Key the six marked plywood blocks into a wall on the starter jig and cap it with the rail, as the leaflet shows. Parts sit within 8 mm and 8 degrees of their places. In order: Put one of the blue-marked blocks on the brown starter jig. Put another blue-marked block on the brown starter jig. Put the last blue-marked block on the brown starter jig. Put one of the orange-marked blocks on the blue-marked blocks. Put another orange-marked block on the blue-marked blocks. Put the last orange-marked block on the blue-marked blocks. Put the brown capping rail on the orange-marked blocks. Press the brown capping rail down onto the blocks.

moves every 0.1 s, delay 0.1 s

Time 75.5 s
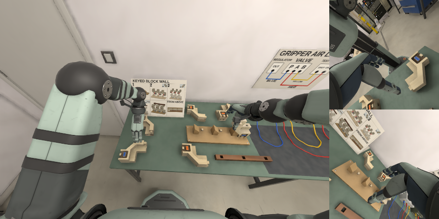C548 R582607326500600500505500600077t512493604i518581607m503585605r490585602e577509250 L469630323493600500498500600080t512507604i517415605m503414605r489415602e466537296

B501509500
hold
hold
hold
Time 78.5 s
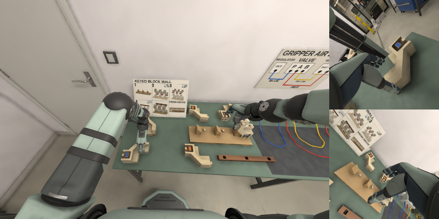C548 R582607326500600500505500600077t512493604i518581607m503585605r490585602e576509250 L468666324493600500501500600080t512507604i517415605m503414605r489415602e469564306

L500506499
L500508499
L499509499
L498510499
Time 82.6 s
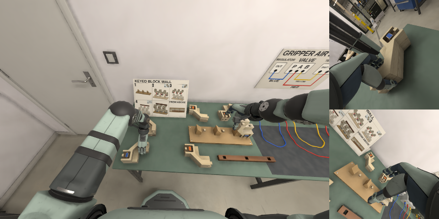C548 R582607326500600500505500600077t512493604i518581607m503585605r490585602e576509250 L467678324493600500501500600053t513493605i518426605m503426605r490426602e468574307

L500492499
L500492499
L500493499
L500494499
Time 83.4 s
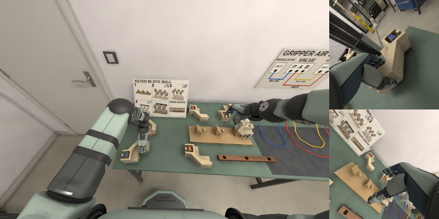C548 R582607326500600500505500600077t512493604i518581607m503585605r490585602e576509250 L467675324493600501501500600053t514493605i518427605m503426605r490426602e469572307

hold
hold
L501498499500498500500
L503497500500496499500
L505495501500493498500
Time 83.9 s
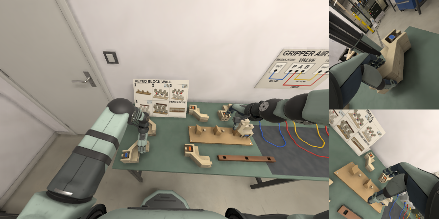C548 R582607326500600500505500600077t512493604i518581607m503585605r490585602e576509250 L468675324493600501499499600053t514492605i517426605m503426605r490426602e468571307

L505494501500491497500
L506494501501489496500
L507494501501488495500
L507493501501487495500
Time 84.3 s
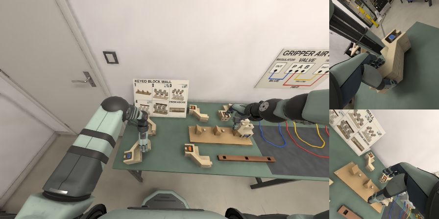C548 R582607326500600500505500600077t512493604i518581607m503585605r490585602e576509250 L471673325499600501485499599053t514492605i517426605m503426605r490426602e462569308

L507493500501487496500
L507493500501487496500
L507492501501488496500
L507492501501488495500t501457486r500506500
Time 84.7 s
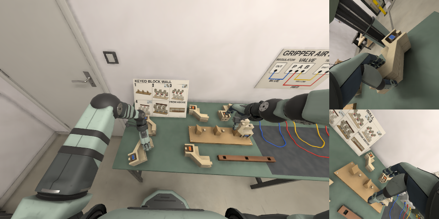C548 R582607326500600500505500600077t512493604i518581607m503585605r490585602e576509250 L474671326505600503467499594053t514492605i517426605m503426605r490426602e456566309

L508493501502487495500
L507493501502487496500
L506493502503488496500e484493499
L507494502503488496500
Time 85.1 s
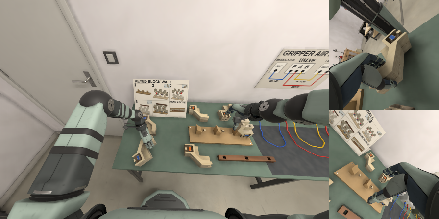C548 R582607326500600500505500600077t512493604i518581607m503585605r490585602e576509250 L478668327510599508450498586053t513492605i517426605m503426605r490426602e450563308

L507494502504488496500
L507494502504488496500
L507494502504488496500
L507494502504488496500
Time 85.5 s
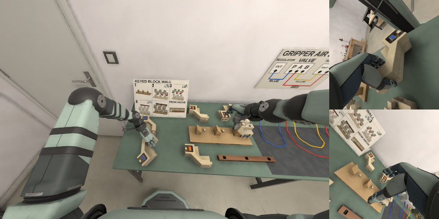C548 R582607326500600500505500600077t512493604i518581607m503585605r490585602e576509250 L481667329514598516435497576053t513492605i517426605m503426605r490426602e446560307

L508495502504488496500
L507494502505488496500
L506494502505488496500
L506494502505488496500
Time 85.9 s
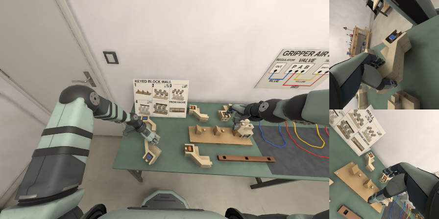C548 R582607326500600500505500600077t512493604i518581607m503585605r490585602e576509250 L484665330516595526422496563053t513492605i517426605m503426605r490426602e443557306

L506494502506488496500
L507494502506489496500
L507494503506489496500
L507493503506489496500
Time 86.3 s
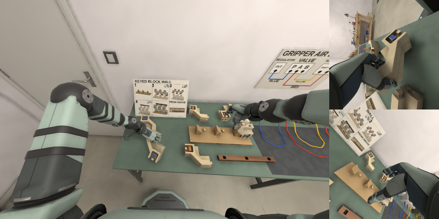C548 R582607326500600500505500600077t512493604i518581607m503585605r490585602e576509251 L487663332516592536413496548053t513492605i517426605m503426605r490426602e440555305

L507492504506489496500
L506492504506489497500
L506491505507489497500
L506490506508490496500
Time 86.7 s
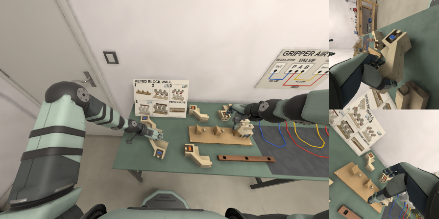C548 R582607326500600500505500600077t512493604i518581607m503585605r490585602e576509251 L490660335513587547406497533053t513492605i517427605m503426605r490426602e439554305

L505490508509491496500
L504488509510491496500
L504486509510492496500
L502484511511494497500
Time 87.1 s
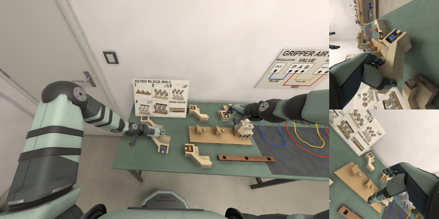C548 R582607326500600500505500600077t512493604i518581607m503585605r490585602e576509251 L492656339511579561402498519053t513492605i517427605m503426605r490426602e437553304

L500483512512495498500
L499482513513496498500
L499482514513497498500
L499482516513498498500
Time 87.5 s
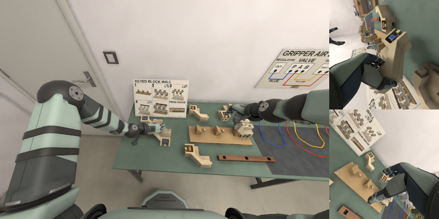C548 R582607326500600500505500600077t512493604i518581607m503585605r490585602e576509251 L492649346508566574401499512053t513492605i517427605m503426605r490426602e436553304

L500482517513498498500
L500483517514498499500
L500484517514499499500
L500484519513499499500
